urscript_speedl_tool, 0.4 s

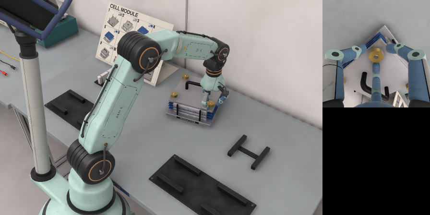R 181 897 1038, 0 100 0, -99 0 10, 45, tips 0 -30 147, 27 15 146, -26 15 147. Base. Camera 991, -2 66 75, 100 2 0

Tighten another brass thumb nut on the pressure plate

speedl(in_tool([0.000, 0.000, 0.000, 0.00, 0.00, 0.00]), a=5)
rq_move(195)
set_thumb([0.000, 0.018, 0.000])
set_index([-0.011, -0.006, 0.001])
set_middle([0.014, -0.009, -0.001])
set_base([0.000, 0.000, 0.000])
